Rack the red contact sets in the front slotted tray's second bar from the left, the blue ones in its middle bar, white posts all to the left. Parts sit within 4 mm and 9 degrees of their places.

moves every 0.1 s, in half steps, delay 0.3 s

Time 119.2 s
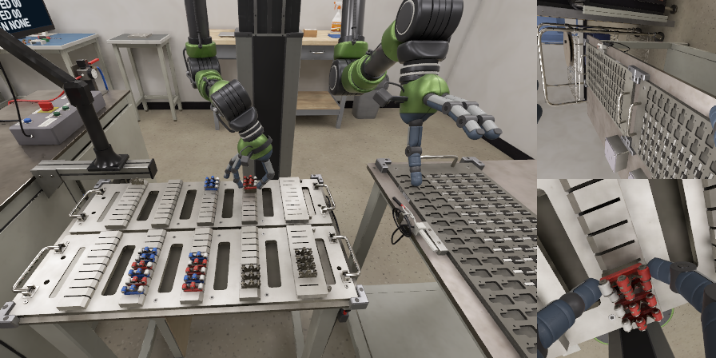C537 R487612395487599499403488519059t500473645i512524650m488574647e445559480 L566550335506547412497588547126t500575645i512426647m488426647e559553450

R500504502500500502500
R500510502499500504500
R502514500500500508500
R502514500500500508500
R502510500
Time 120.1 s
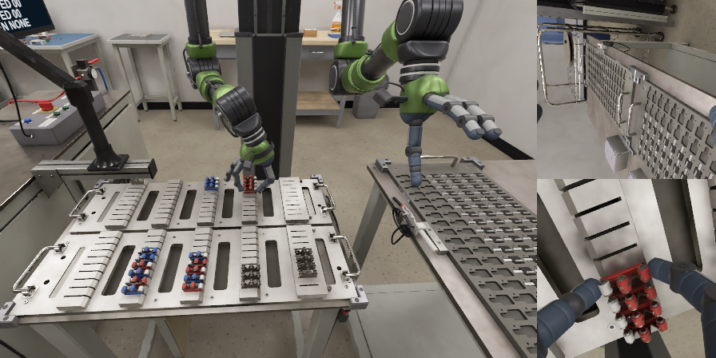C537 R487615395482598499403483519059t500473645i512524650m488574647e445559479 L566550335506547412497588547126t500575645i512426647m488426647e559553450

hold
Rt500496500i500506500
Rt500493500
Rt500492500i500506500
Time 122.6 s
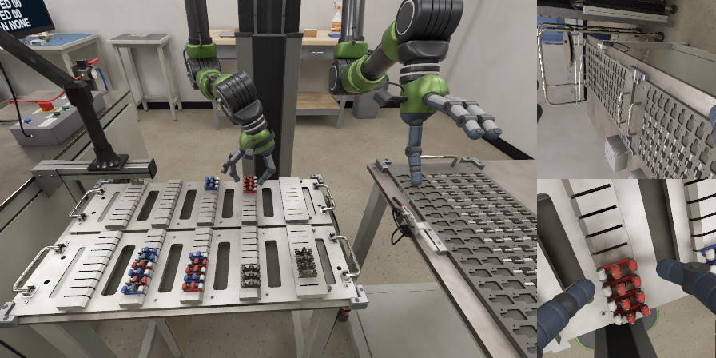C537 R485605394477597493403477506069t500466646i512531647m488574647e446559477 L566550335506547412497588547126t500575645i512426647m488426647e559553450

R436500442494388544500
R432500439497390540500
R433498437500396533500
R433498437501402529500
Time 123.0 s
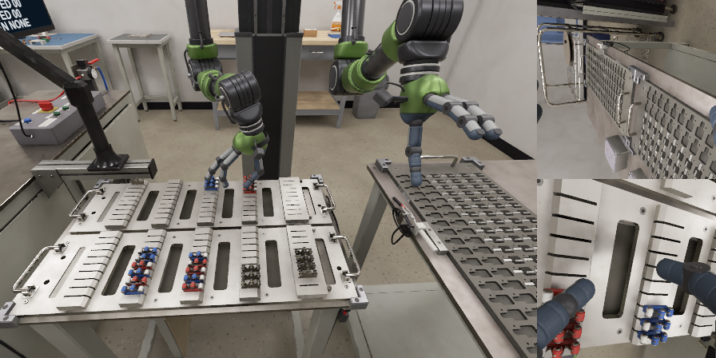C537 R475604384464587467425452455069t500466646i512531647m488574647e447559473 L566550335506547412497588547126t500575645i512426647m488426647e559553450

R435498435505406524500
R433498435505408522500
R433498435506410520500
R433498435508410520500
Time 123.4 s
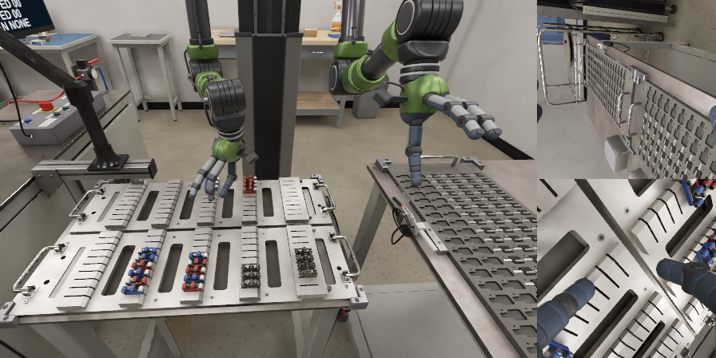C537 R464604373475582449473443422069t500466646i512531647m488574647e448559470 L566550335506547412497588547126t500575645i512426647m488426647e559553450

R436496433509408521500
R436496431511406521500
R436496430517404523500
R436496430523402524500
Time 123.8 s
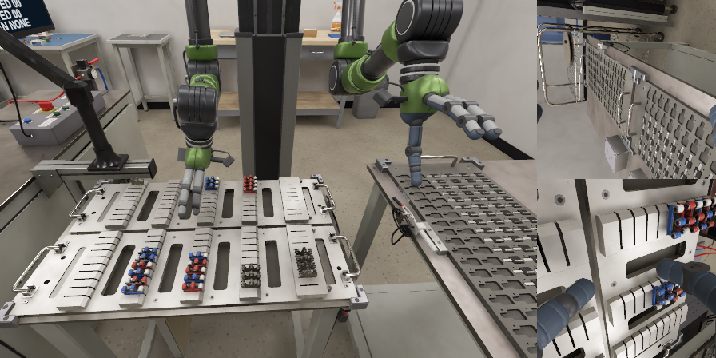C537 R453604361496583444524447419069t500466646i512531647m488574647e448558463 L566550335506547412497588547126t500575645i512426647m488426647e559553450

R440496430531400526500
R444498431539402526500
R451498439544410523500
R461502448545424519500
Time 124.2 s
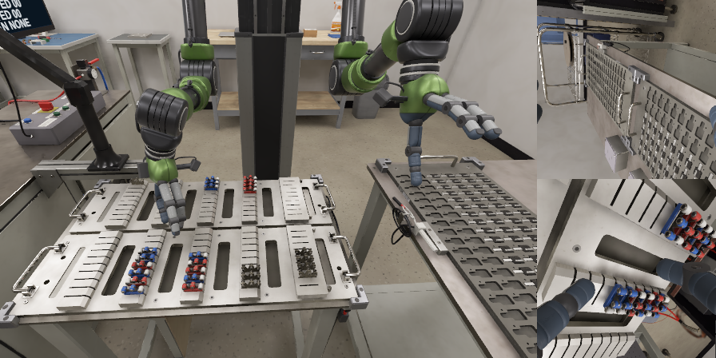C537 R443604350512589455567459438069t500466646i512531647m488574647e447556452 L566550335506547412497588547126t500575645i512426647m488426647e559553450

R471514464540444514500
R483528477531464507500
R492540490519480505500
R497546497
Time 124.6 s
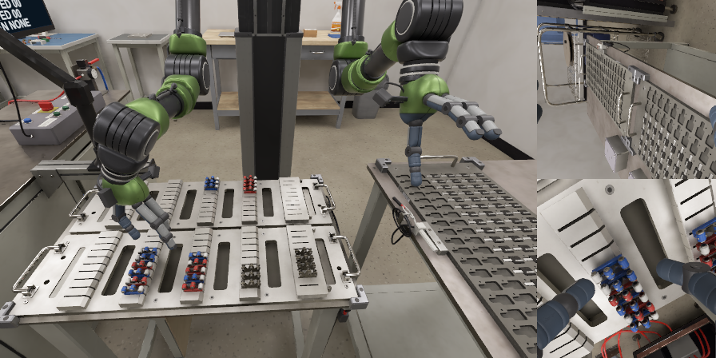C537 R434605339516598491595482476069t500466646i512531647m488574647e445546427 L566550335506547412497588547126t500575645i512426647m488426647e559553450

R500540502
R500528502
R500514502
R501506502
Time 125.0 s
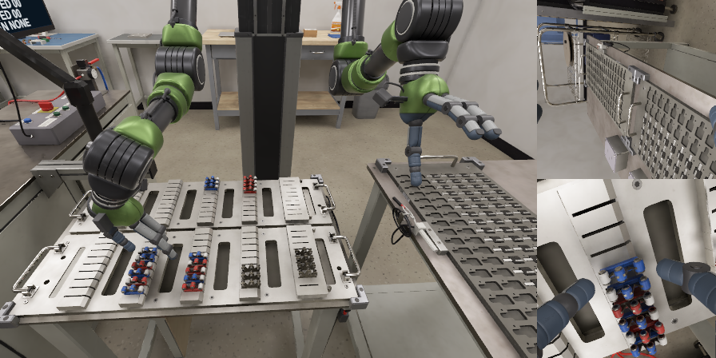C537 R433613338514599502598486483069t500466646i512531647m488574647e445541420 L566550335506547412497588547126t500575645i512426647m488426647e559553450

hold
hold
hold
Rt500506500i500494500
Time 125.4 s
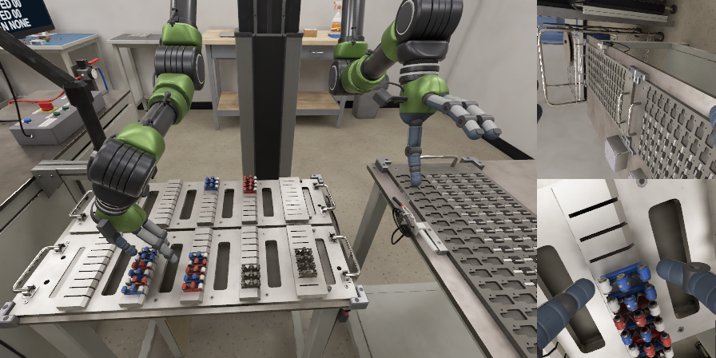C537 R433615338514599501598486483069t500466646i512531647m488574647e445541420 L566550335506547412497588547126t500575645i512426647m488426647e559553450

Ri500497501
Ri500497501
Ri500497501
hold
Ri500497501
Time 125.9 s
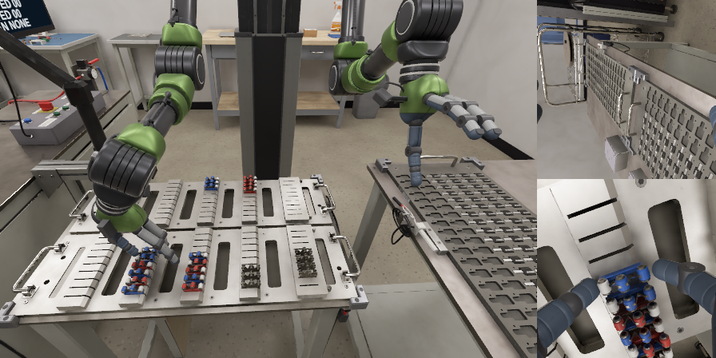C537 R433615338514599501598486483062t500472646i512528648m488574647e445541420 L566550335506547412497588547126t500575645i512426647m488426647e559553450

Rt500501500i500497501
Rt500502500i500497501
R500498502i500496501
Rt500503499i500495500
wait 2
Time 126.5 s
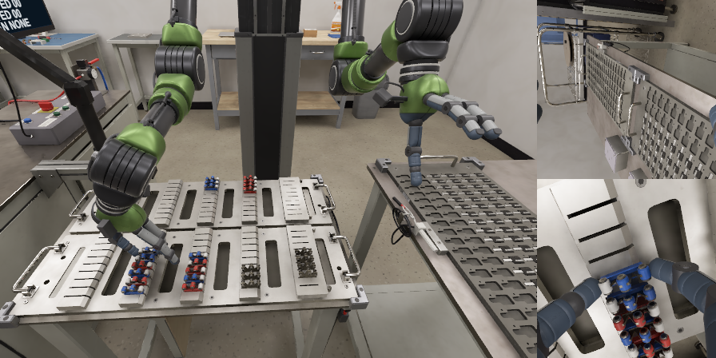C537 R433615338514599501598486483060t500473646i512525650m488574647e445541420 L566550335506547412497588547126t500575645i512426647m488426647e559553450

R500490502
R500478502t500501500
R500458502
R501442504498502500500
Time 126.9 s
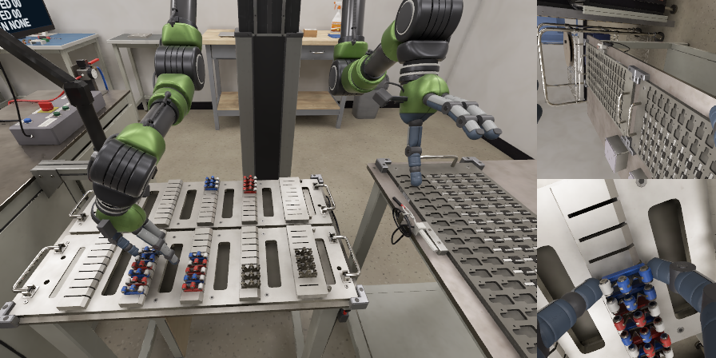C537 R433615338514599501598486483058t500474645i512524650m488574647e445541420 L566550335506547412497588547126t500575645i512426647m488426647e559553450

R502436509490510498500
R504442517481522493500
R508460535468546488500
R515476551457568482500
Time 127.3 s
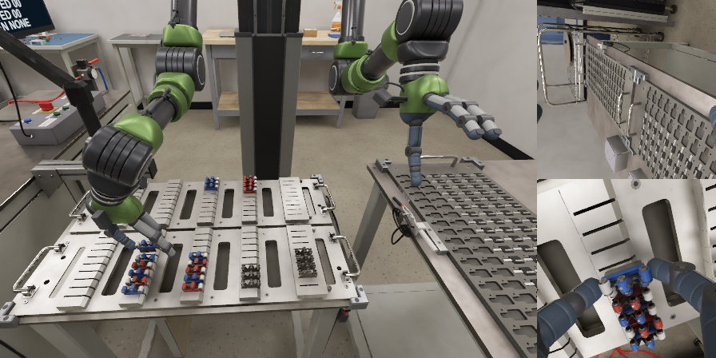C537 R433607338515599499597485482059t500473645i512524650m488574647e445543422 L566550335506547412497588547126t500575645i512426647m488426647e559553450

R521492567454590477500
R523498575457602471500
R527500578464608469500
R529500577472608469500
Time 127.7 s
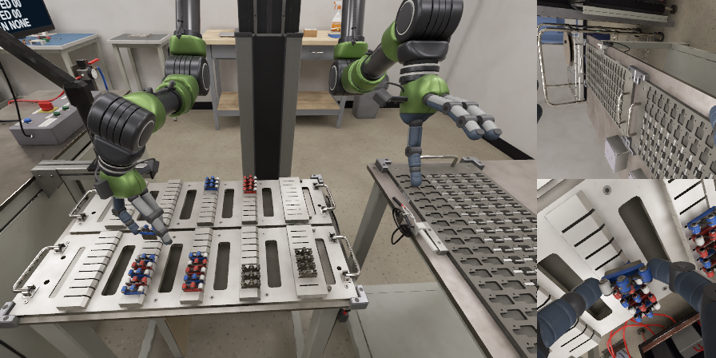C537 R435601343518595476587473459059t500473645i512524650m488574647e445549433 L566550335506547412497588547126t500575645i512426647m488426647e559553450

R532500575481606469500
R532502575487602470500
R532502573492600471500
R532502573497600470500
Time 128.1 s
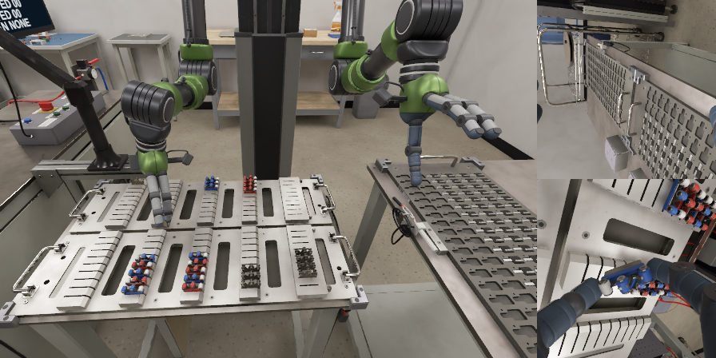C537 R441601357505584445535447423059t500473645i512524650m488574647e446558460 L566550335506547412497588547126t500575645i512426647m488426647e559553450

R534500572501600469500
R535500570503600470500
R535498568507602469500
R533498567510604465500
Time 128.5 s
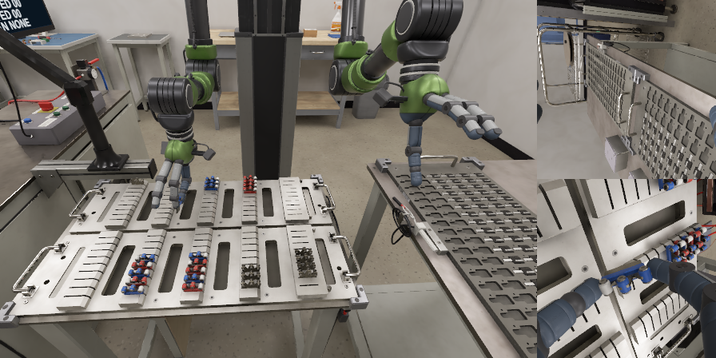C537 R446602369486582445476443421059t500473645i512524650m488574647e447559472 L566550335506547412497588547126t500575645i512426647m488426647e559553450

R533500567515606462500
R532500565517606461500
R531500559521600462500
R527500552523592464500
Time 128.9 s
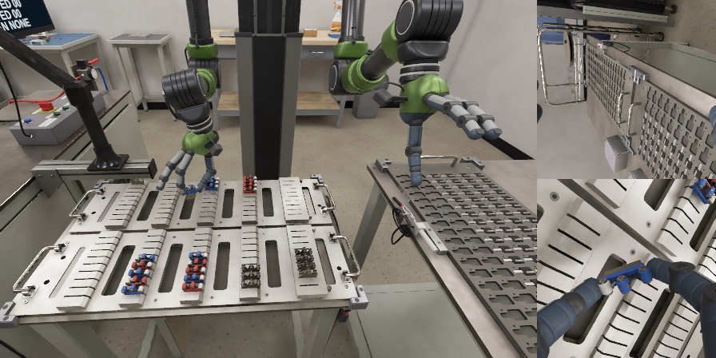C537 R452602381473589462425456450059t500473645i512524650m488574647e446559478 L566550335506547412497588547126t500575645i512426647m488426647e559553450

R521508542522578468500
R515516532519564474500
R511526523515546481500
R507530516510530486500
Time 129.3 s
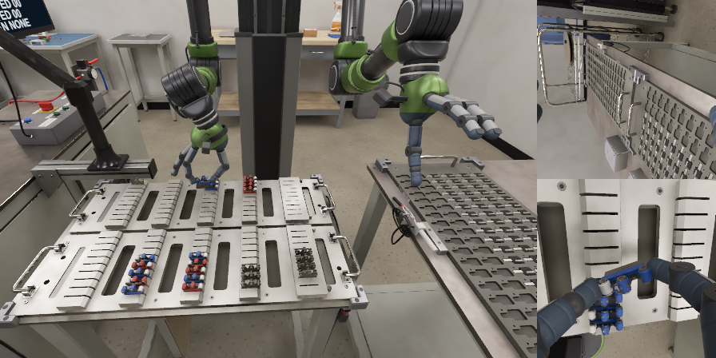C537 R457602391479597489402479496059t500473645i512524650m488574647e446559482 L566550335506547412497588547126t500575645i512426647m488426647e559553450

R504526509504516493500
R501520504
hold
R500504502500500500500
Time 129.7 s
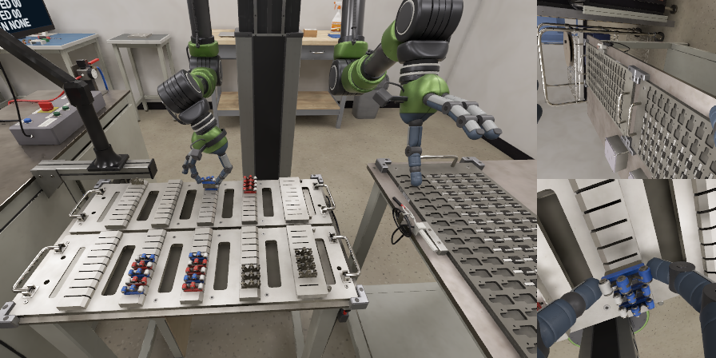C537 R459607394488599499402488517059t500473645i512524650m488574647e446558483 L566550335506547412497588547126t500575645i512426647m488426647e559553450

hold
hold
hold
hold
hold
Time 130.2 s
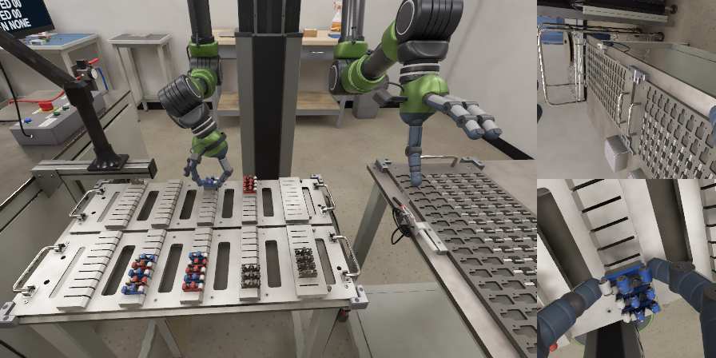C537 R459608394488599499402488518059t500473645i512524650m488574647e446558484 L566550335506547412497588547126t500575645i512426647m488426647e559553450

hold
hold
R501512502
R502522500
R502522500
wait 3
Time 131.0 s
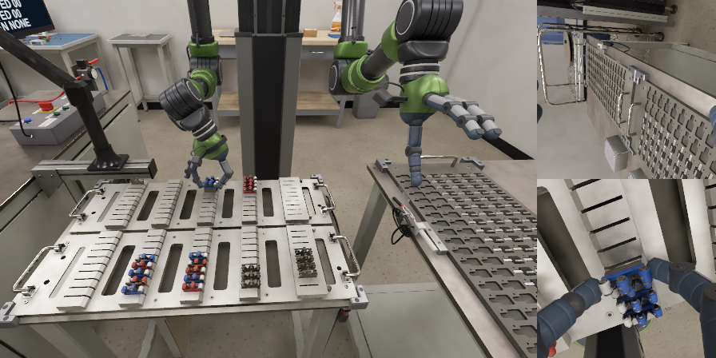C537 R459611394488599500402488518059t500473645i512524650m488574647e446558484 L566550335506547412497588547126t500575645i512426647m488426647e559553450

hold
hold
hold
hold
R501498502500500498500
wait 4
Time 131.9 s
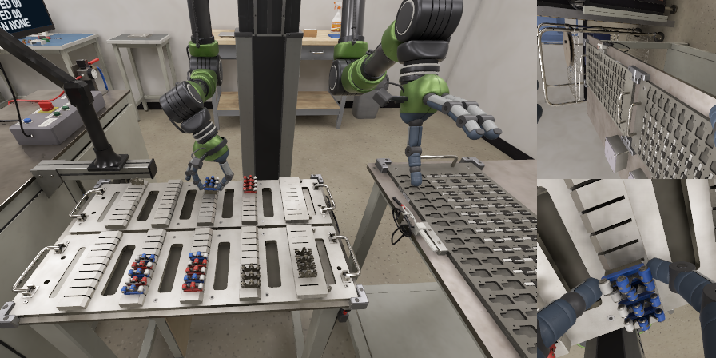C537 R459612394488599500402489518059t500473645i512524650m488574647e446558484 L566550335506547412497588547126t500575645i512426647m488426647e559553450

hold
hold
hold
R500502502
R500504502
R500506502
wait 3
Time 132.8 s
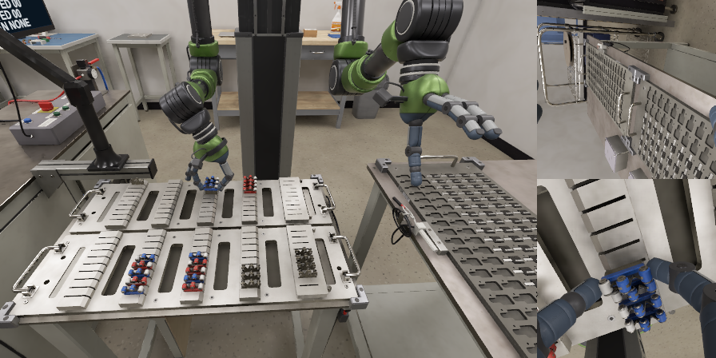C537 R459612394489599500402489518059t500473645i512524650m488574647e446558484 L566550335506547412497588547126t500575645i512426647m488426647e559553450

R500504502500500498500
R498510501501500496500
R496512501499500494500
R496514501500500492500
R496510501
